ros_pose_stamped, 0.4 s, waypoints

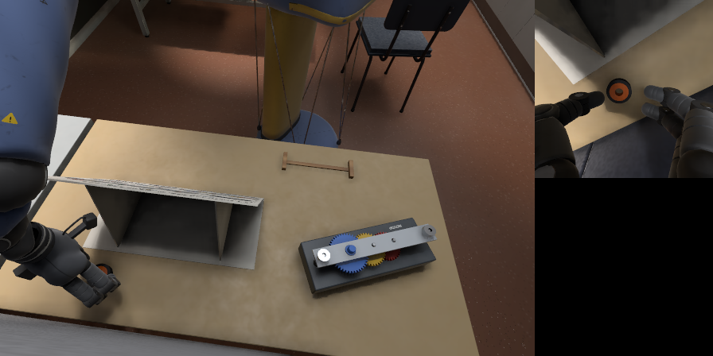R 109 -1159 872, 1 0 -100, 100 -8 0, 58, tips 0 -41 166, 15 39 167, -15 39 167. Base. Camera 464 -1059 1472, -29 45 -85, 80 59 4
pose: {position: {x: 0.1087, y: -1.1587, z: 0.8720}, orientation: {x: 0.736, y: 0.677, z: 0.003, w: 0.001}}
gripper: {position: 0.0580}
thumb: {thumb_x: 0.0000, thumb_y: -0.0410, thumb_z: 0.1662}
index: {index_x: 0.0152, index_y: 0.0394, index_z: 0.1675}
middle: {middle_x: -0.0152, middle_y: 0.0395, middle_z: 0.1673}
base: {forward: 0.0000, left: 0.0000, turn_left: 0.000}

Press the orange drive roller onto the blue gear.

pose: {position: {x: 0.0993, y: -1.1649, z: 0.8642}, orientation: {x: 0.736, y: 0.676, z: 0.001, w: 0.001}}
gripper: {position: 0.0582}
thumb: {thumb_x: 0.0000, thumb_y: -0.0411, thumb_z: 0.1661}
index: {index_x: 0.0152, index_y: 0.0397, index_z: 0.1680}
middle: {middle_x: -0.0152, middle_y: 0.0398, middle_z: 0.1678}
base: {forward: -0.0001, left: -0.0001, turn_left: -0.001}
